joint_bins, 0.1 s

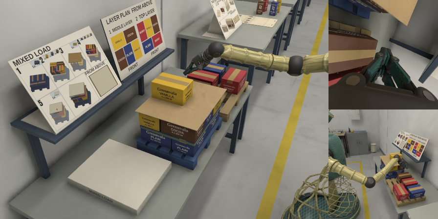R joints 61 13 124 77 29 71 -53, 1006 68 250, 67 16 -73, 71 17 69, 0. Torso joints 608. Base. Camera 65 1311 1040, 55 -61 -56, -74 -67 0

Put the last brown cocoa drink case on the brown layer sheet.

133 122 129 107 135 124 118 0 127 128 128 128
